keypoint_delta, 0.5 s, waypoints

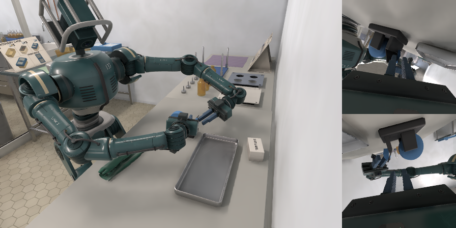R 44 439 774, 24 19 95, -97 -5 25, 18. L 115 490 833, -84 32 -44, 52 20 -83, 16. Base. Camera 1440, -2 48 88, 100 5 0

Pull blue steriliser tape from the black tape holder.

R500500500 L499501499497498504502500497 B500500500
